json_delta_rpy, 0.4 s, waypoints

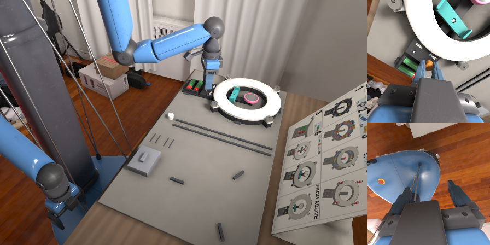R 136 -214 554, 0 0 -100, 0 -100 0, 94. L 368 371 827, 0 -1 -100, 57 -82 0, 20. Base. Camera 658 -408 1393, -32 65 -69, 88 47 3

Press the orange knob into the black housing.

{"right": {"position": {"x": -0.1, "y": -0.5, "z": 0.0}}, "left": {"position": {"x": -0.7, "y": -0.4, "z": -2.8}, "rotation": {"roll": 0.2, "pitch": -0.1, "yaw": 0.1}, "grip": 0.00}, "base": {"forward": 0.4, "left": -0.1, "turn_left": 0.0}}
